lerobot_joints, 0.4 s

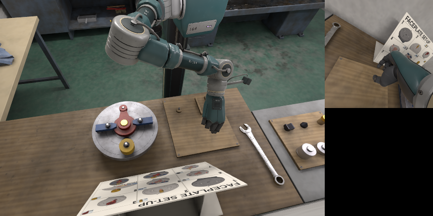R joints 104 33 -120 122 51 -80 118, 501 -77 113, 3 -2 -100, 94 -35 3, 15, tips 15 26 124, 15 68 126, 6 43 74, -10 40 66, -22 39 60. Torso joints 750. Base. Camera 780 -385 734, -55 19 -82, 30 95 2
{"j1.pos": 104.3, "j2.pos": 33.2, "j3.pos": -120.2, "j4.pos": 121.6, "j5.pos": 51.3, "j6.pos": -80.3, "j7.pos": 117.6, "grip.pos": 16, "thumb_x.pos": 14.8, "thumb_y.pos": 25.7, "thumb_z.pos": 124.2, "index_x.pos": 15.4, "index_y.pos": 68.1, "index_z.pos": 125.8, "middle_x.pos": 6.1, "middle_y.pos": 43.2, "middle_z.pos": 74.2, "ring_x.pos": -10.0, "ring_y.pos": 40.4, "ring_z.pos": 65.8, "little_x.pos": -21.6, "little_y.pos": 38.8, "little_z.pos": 59.9, "t1.pos": 750.4, "forward.pos": 0.0, "left.pos": 0.0, "turn_left.pos": 0.0}

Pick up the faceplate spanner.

{"j1.pos": 103.0, "j2.pos": 32.5, "j3.pos": -121.8, "j4.pos": 118.4, "j5.pos": 44.7, "j6.pos": -67.3, "j7.pos": 104.9, "grip.pos": 15, "thumb_x.pos": 14.7, "thumb_y.pos": 25.3, "thumb_z.pos": 124.1, "index_x.pos": 15.2, "index_y.pos": 67.7, "index_z.pos": 125.8, "middle_x.pos": 5.7, "middle_y.pos": 43.4, "middle_z.pos": 74.4, "ring_x.pos": -10.0, "ring_y.pos": 40.6, "ring_z.pos": 65.8, "little_x.pos": -21.2, "little_y.pos": 39.3, "little_z.pos": 59.5, "t1.pos": 751.1, "forward.pos": 0.0, "left.pos": -0.1, "turn_left.pos": 0.0}
